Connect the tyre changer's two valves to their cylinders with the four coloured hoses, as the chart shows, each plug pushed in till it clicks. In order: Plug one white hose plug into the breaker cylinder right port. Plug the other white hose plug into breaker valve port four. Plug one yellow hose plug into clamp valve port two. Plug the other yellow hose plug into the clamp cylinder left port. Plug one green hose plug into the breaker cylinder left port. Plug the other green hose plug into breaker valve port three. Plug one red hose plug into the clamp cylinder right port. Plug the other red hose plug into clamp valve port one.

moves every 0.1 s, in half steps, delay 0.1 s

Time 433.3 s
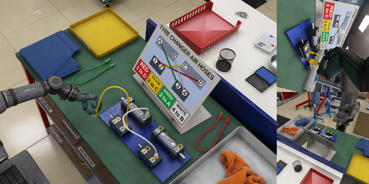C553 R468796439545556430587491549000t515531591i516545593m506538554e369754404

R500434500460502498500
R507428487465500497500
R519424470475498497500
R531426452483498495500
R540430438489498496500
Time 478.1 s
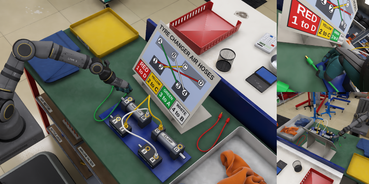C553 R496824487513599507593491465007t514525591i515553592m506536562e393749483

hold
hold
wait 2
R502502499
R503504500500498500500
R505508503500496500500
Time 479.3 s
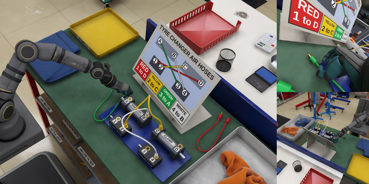C553 R497829488512599512595493468007t514525591i515553592m506536562e397749481

R505514503503492500500
R505514503503494500500
R504514502
R502516503
R501516502e503512510
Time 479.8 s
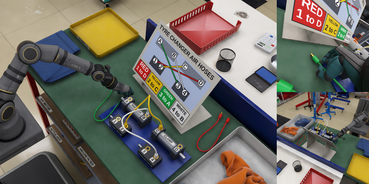C553 R498831489511598514596493472007t514525591i515553592m506536562e399749479

R503514500
R503510500
hold
hold
hold
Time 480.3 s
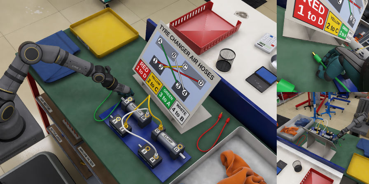C553 R499834489511598514596493472007t514525591i515553592m506536562e400750481

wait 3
R499500498
hold
hold
R500500500
hold
hold
Rt500503500i500496500
Rt500505500i500495500
Ri500495500
Ri501495500
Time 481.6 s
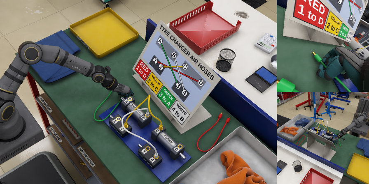C553 R498834489511598514596493472002t514529591i515550592m506536562e399751481

Rt500502500i501495500
Rt500503500i501494499
Rt501504500i501494499
Rt501501499i500498499
Rt501504498i501495497m500500499
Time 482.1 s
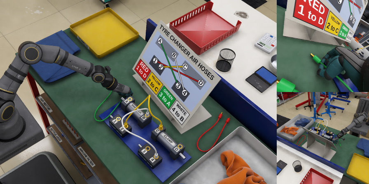C553 R498834489511598514596493472000t514530592i516546593m506536562e399751481

Rt501506497i501494496m500500497
hold
Rm500500497
Rt501505498m500500497
hold
Rm500500497
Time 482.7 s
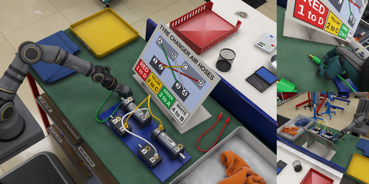C553 R498834489511598514596493472000t514530591i516545593m506536558e399751481

hold
Rt501503498i500498498m500500501
Rt500501499i499502499m500500505
Rt500499500i499505499
Rm500500502
Ri500504500m500500502
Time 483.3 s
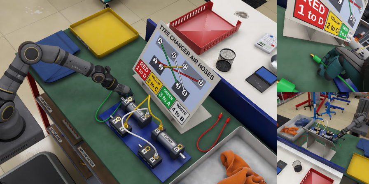C553 R498834489511598514596493472000t514530590i515549592m506536560e399751481

Ri500501500
R500498500m500500502
R499496498
hold
hold
hold
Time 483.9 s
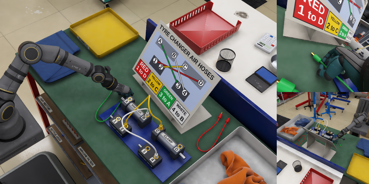C553 R498833489511598514596493472002t514529591i515551592m506536562e399750481

hold
R502496499e497504505
hold
R500496500
hold
hold
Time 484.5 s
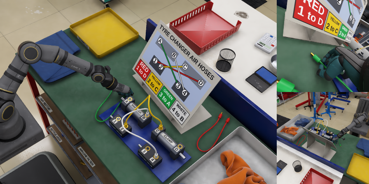C553 R498833489511598514596493472002t514529591i515551592m506536562e399751481

hold
Rt500503500i500497500
Rt500505500i500495500
hold
Rt501504500i501495500
Rt501504499i501494499
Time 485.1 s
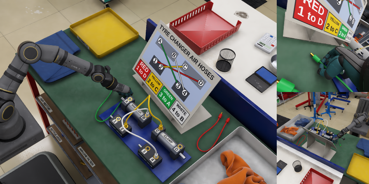C553 R498833489511598514596493472000t514532592i515547593m506536562e399751481

Rt501501499i501498499
Rt501504497i501496497
Rt501507496i501494496m500500497
hold
hold
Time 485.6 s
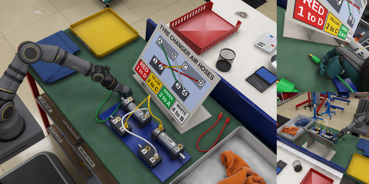C553 R498833489511598514596493472000t514531591i516546592m506536561e399751481

Rm500500497
R500494500t501508496i501493496
R500486500m500500497
R497474502497498500500m500500497e483498508
R495462507492496499500
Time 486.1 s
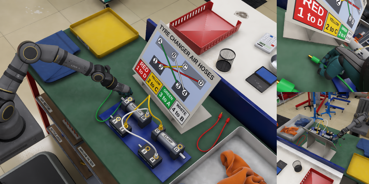C553 R498832489511598514596493472000t514532591i515546592m506536556e398750481

R493458508484494500500m500500498
R495460509477490500500m500501498
R496464508472488500500
R498468507470488498500
R499472506468486498500
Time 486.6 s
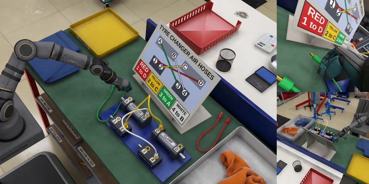C553 R497824490511599501597489479000t514532591i515546592m506537553e393752486

R499476506468486498500
R499478506466486496500
R499478506466486496500
R500476503465486497500
R501476502466488499500
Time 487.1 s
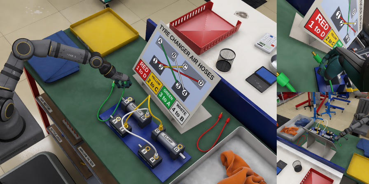C553 R497820491514597482598484490000t514532591i515546592m506537553e390755489

R502474503468488498500
R501474502468488498500
R503472500468486498500
R502474499468486498500
R503474498468486498500
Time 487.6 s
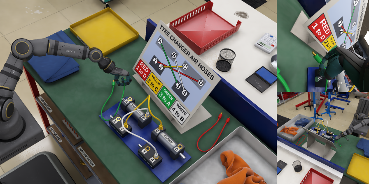C553 R497815491517591462598482502000t514532591i515546592m506537553e387759492

R502474493466486499500
R503474490466486499500
R504472489468486498500
R504474486468486498500
R505474483468486498500
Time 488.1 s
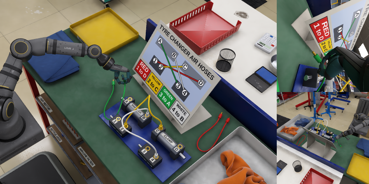C553 R498809489523579444597483517000t514532591i515546592m506537553e385761493

R505474483468488498500
R505474483466488499500
R505478483466486499500
R506480482466486499500
R508482481468486498500
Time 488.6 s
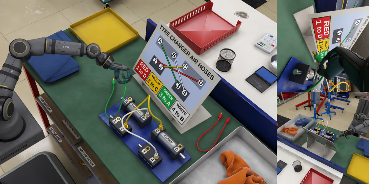C553 R499804485530565430595487529000t514532591i515546592m506537553e384762494

R508482481468486498500
R508484478468486498500
R510484474468486498500
R513486472468486498500
R517486466468486498500
